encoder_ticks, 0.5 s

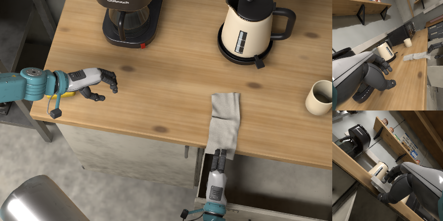R joints 22 66 -74 116 -77 -74 127, 450 -310 897, 88 -4 -47, 47 -1 89, 46, tips 15 17 124, 24 77 125, 7 77 125. L joints 132 28 -141 102 54 8 78, 539 36 1063, 4 -43 -90, -67 66 -35, 26, tips 15 -26 124, 24 -67 126, 7 -67 125. Torso joints 307. Camera -5 -269 2344, 37 9 -92, 19 -98 -2
2297,2800,1205,3363,1170,1205,3497,46,15,17,124,24,77,125,7,77,125,3552,2368,445,3213,2662,2135,2932,26,15,-26,124,24,-67,126,7,-67,125,307

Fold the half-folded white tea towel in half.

2316,2784,1217,3338,1185,1232,3499,56,15,12,124,24,82,125,7,82,125,3552,2369,445,3213,2662,2135,2932,26,15,-26,125,24,-68,125,7,-67,125,307
